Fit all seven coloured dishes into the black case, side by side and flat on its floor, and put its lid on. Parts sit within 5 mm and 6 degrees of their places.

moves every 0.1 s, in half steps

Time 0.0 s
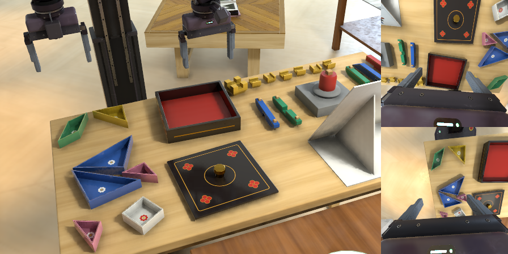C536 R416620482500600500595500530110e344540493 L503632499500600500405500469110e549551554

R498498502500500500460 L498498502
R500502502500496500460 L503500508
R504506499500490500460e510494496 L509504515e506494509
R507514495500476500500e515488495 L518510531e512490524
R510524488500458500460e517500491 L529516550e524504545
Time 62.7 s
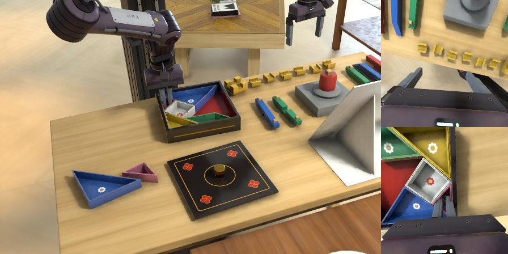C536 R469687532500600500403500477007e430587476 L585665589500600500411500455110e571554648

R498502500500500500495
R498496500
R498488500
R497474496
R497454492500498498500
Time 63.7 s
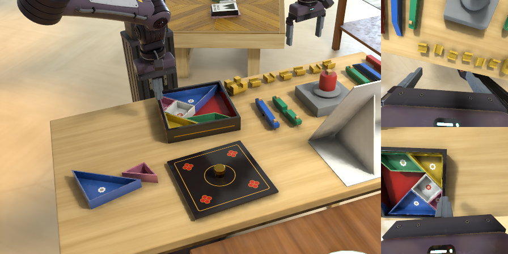C536 R465672521500600500406500466000e416572470 L585665589500600500411500455110e571554649

R452500399500462500500
R449502395500462500500
R445500394500462500500e401474525
R443500394500460500500e410482530
R445500394500460500500e436482527
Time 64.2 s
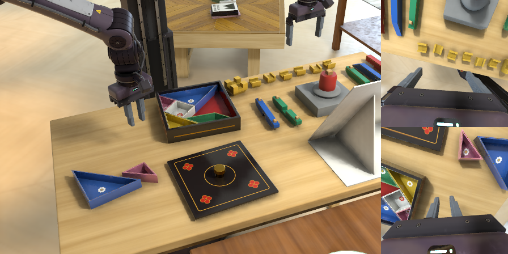C536 R450672489500600500427500432032e389562474 L585665589500600500411500455110e571554649

R449502395500460500500e448494525
R450502397500460500500e463498521
R446502402498462500500e476492514
R453498405498464500500e489488506
R460504411500466500500
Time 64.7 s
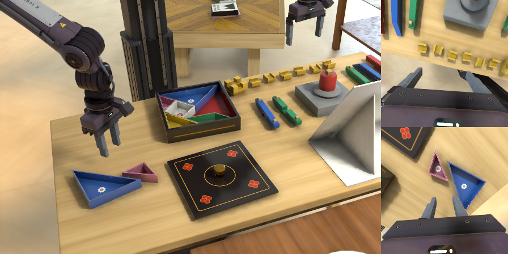C536 R438673464500600500453500412040e380559479 L585665588500600500411500455110e571554649

R468520422500470500500e511512494
R473536436498476500500e519524491
R478542455498484500500
R485538472498490498500
R492526487500494500500
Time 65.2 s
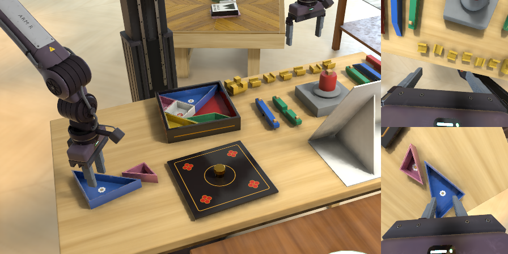C536 R430681446500600500474500404040e384563477 L585665588500600500411500455110e571554649

R497512496
R498504500
hold
hold
hold
R500500502
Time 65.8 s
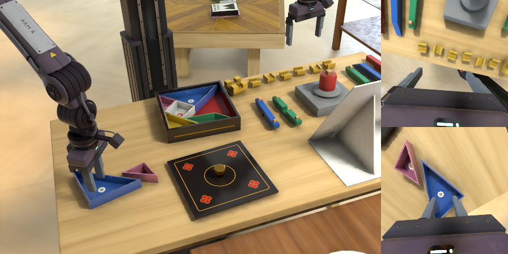C536 R430684444500600500475500403040e385564477 L585665589500600500411500455110e571554649

R500504502
R500508500
R500510500
R498512502
R498512502
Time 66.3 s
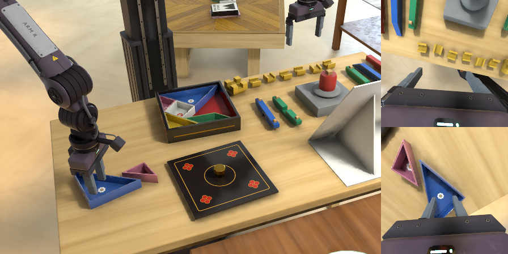C536 R430686444500600500475500403040e386566476 L585665589500600500411500455110e571554649

R500510500
R500510500
R498512502
R498512502
R500510500498498498525
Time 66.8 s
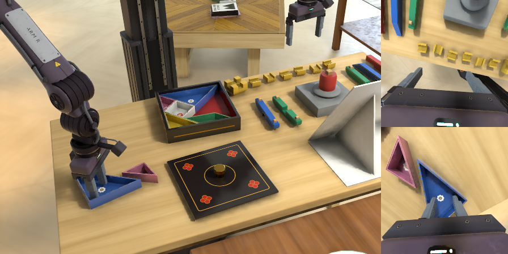C536 R430690444500600500475500403040e388567476 L585665589500600500411500455110e571554649

hold
R498500502500500500500
hold
hold
hold
